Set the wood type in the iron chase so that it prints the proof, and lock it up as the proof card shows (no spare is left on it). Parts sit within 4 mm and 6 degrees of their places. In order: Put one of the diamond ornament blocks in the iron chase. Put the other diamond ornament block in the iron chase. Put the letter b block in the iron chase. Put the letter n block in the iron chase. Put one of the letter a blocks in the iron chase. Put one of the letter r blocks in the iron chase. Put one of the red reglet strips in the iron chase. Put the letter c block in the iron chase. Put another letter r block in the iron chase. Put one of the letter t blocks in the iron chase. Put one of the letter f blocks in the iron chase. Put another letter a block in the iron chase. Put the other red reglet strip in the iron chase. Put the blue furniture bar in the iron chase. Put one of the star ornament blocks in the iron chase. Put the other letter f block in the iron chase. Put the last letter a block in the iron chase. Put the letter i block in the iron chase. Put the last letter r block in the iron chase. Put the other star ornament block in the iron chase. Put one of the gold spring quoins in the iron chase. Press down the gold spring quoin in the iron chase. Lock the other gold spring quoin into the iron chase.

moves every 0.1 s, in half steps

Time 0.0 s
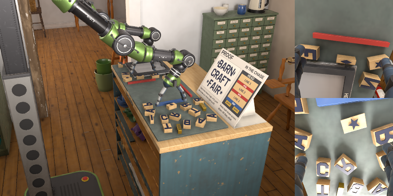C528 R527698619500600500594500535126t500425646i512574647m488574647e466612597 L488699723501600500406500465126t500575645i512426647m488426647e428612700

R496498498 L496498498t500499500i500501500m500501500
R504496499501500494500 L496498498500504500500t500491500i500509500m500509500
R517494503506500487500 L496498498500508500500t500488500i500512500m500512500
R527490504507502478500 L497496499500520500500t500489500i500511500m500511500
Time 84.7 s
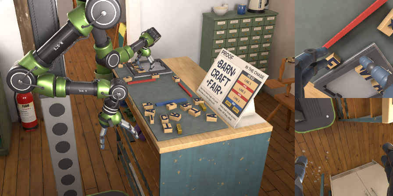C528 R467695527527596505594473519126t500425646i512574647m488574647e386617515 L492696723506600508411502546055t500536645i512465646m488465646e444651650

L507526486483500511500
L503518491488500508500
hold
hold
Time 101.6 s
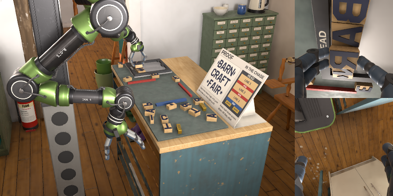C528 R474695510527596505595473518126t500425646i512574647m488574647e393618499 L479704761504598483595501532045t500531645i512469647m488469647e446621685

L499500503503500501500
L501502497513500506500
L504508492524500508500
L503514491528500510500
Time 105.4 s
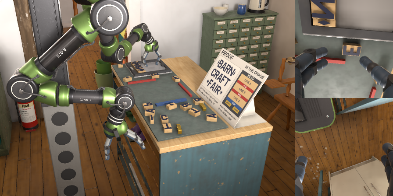C528 R474695509527596505595473518126t500425646i512574647m488574647e393618498 L501693736499600500595501531056t500537645i512464646m488464646e450645651

L601498384
L601496384499502498500
L601498381
L604498379
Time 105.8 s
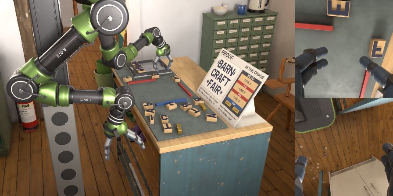C528 R474695509527596505595473518126t500425646i512574647m488574647e393617498 L521693714499600500595501530056t500537645i512464646m488464646e453648641

L606498380
L606504380
L599510389
L585520403501502497500
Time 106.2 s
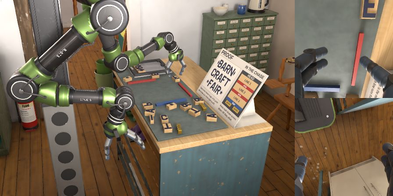C528 R474695509527596505595473518126t500425646i512574647m488574647e393617498 L539694694499600500595501530056t500537645i512464646m488464646e457649634

L566528423
L546532446
L530532466
L515520483
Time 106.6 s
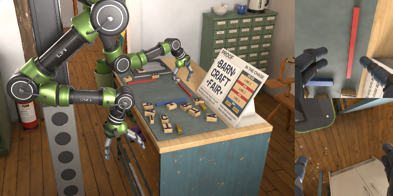C528 R474695509527596505595473518126t500425646i512574647m488574647e393617498 L547700685500600500596500530056t500537645i512464646m488464646e459649631

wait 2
L499500498500500500500
hold
Lt500498500i500502500m500502500
L513502501500498500500t500489500i500511500m500511500
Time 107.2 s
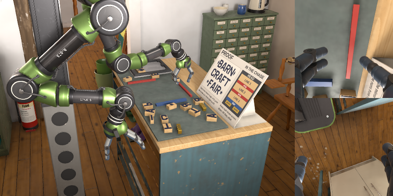C528 R474695509527596505595473518126t500425646i512574647m488574647e393617498 L547700685500600500596500530055t500536645i512464646m488464646e459649631

L530510506500496500500t500488500i500512500m500512500
L530522506500496500500t500488500i500512500m500512500
L519532504t500498500i500501500m500501500
L506542501t500495498i500503499m500503499
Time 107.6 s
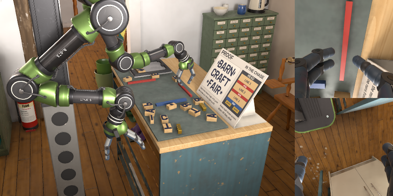C528 R474695509527596505595473518126t500425646i512574647m488574647e393617498 L552704686499600500595501531031t500524646i512476646m488476646e463648633

L500548500t500496500i500505500m500505500
L497546499i500504500m500504500
L499538498i500504501m500504501
L499526498t500498500i500502500m500502500
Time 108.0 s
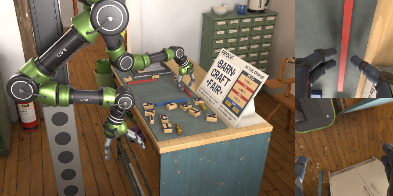C528 R474695509527596505595473518126t500425646i512574647m488574647e393617498 L552712686499600500595501532023t500520645i512480647m488480646e463648633

L499516498t500499500
Li500501500
Lt500501500
hold
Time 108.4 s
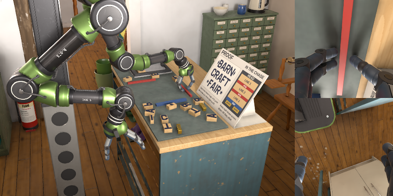C528 R474695509527596505595473518126t500425646i512574647m488574647e393617498 L552713686500600500595500532021t500519645i512481646m488481646e464647633

hold
Lt500496500i500505500m500504500
hold
L499500498m500504500
L497492499t500496500i500505500m500504500
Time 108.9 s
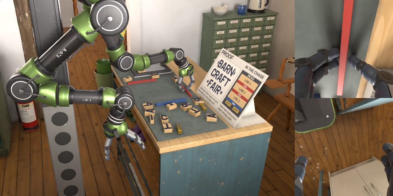C528 R474696509527596505595473518126t500425646i512574647m488574647e393617498 L552713686500600500595500532014t500516645i512485646m488485646e464648633

L497478499t500496500i500505500m500504500
L498460501t500496500i500505500m500504500
L496446501t500499500i500501500m500501500
L487440502t500495498i500503498m500503498
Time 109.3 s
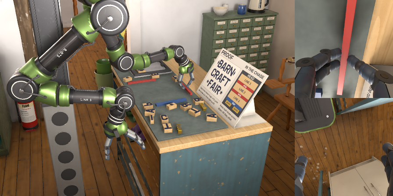C528 R474695509526596505595473518126t500425646i512574647m488574647e393617498 L552708686500600500595500531010t500514646i512488647m488487647e463648633

L471444503t500491496i500506497m500506497
L448454508501500502500t500490495i500508496m500508497
L421466514504500502500
L391478519507500503500i500508497
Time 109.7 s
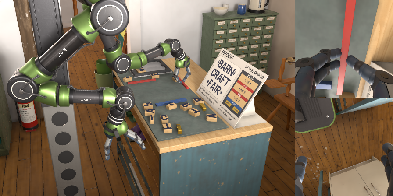C528 R474695509526596505595473518126t500425646i512574647m488574647e393617498 L546701687499600501595500531008t500512645i512488646m488488646e458650631

L376484522507500503500
L382492520t500491497
L403500516504500502500
L432510513
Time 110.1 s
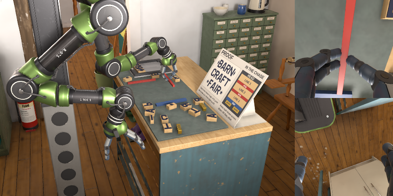C528 R474695509527596505595473518126t500425646i512574647m488574647e393617498 L525698691499600504595500532008t500512645i512488646m488488646e446653625

L459516510
hold
L494506502501500502500
hold
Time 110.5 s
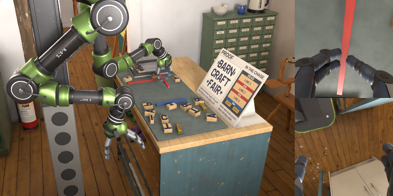C528 R474695509527596505595473518126t500425646i512574647m488574647e393617498 L520700693498600505595500532008t500512645i512488646m488488646e443654623

hold
L499498498
hold
B500504500
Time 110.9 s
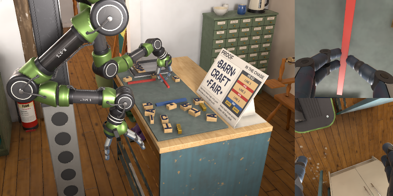C528 R474695509527596505595473518126t500425646i512574647m488574647e393617498 L519700693498600505595501532008t500512645i512488646m488488646e443654623

B500512500
B500522500
B500532500
B500541499
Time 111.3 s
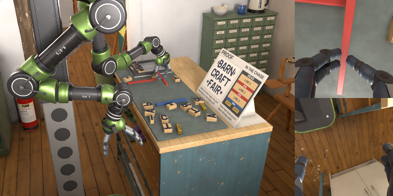C528 R472696517526596506595473518126t500425646i512574647m488574647e390617506 L517700700497600506595501532008t500512645i512488646m488488646e441654632

B499548499
B499554499
B500558500
B500560500
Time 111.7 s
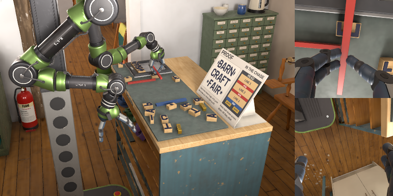C528 R463695543527596505595473518126t500425646i512574647m488574647e383617529 L509700726498600506595501531008t500512645i512488646m488488646e434654654

B499561499
B499560499
B500558499
B500554500
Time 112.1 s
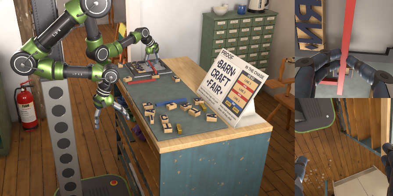C528 R455695568527596505595473517126t500425646i512574647m488574647e374617554 L501700751498600505595501531008t500512645i512488646m488488646e426654679

B500549500
B500541500
B500533499
B499524499
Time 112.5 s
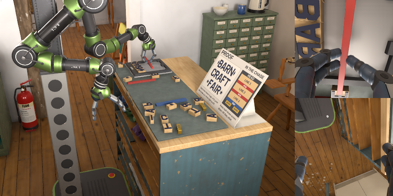C528 R449695585527596505595473517126t500425646i512574647m488574647e369618573 L496701768498600505595501531008t500512645i512488646m488488646e420654697

B499514500
hold
hold
hold
